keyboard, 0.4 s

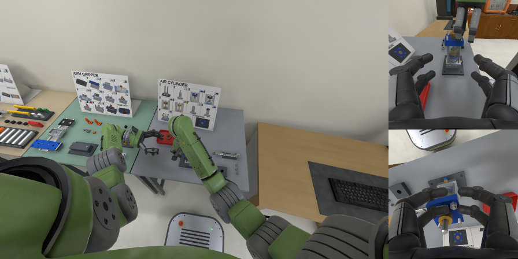R -51 678 324, 0 100 0, -92 0 39, 15, tips 18 -16 130, 18 15 131, -18 15 130, -18 -16 130. L -192 669 387, 96 26 -14, -14 0 -99, 72, tips 18 44 147, 18 -44 147, -18 -43 147, -18 44 146. Base. Camera 829, 0 81 59, 100 0 0

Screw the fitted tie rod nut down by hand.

R> a1 x10 thumb 0 5 0 index 0 -5 0 middle 0 -4 0 ring 0 6 0 L> x1
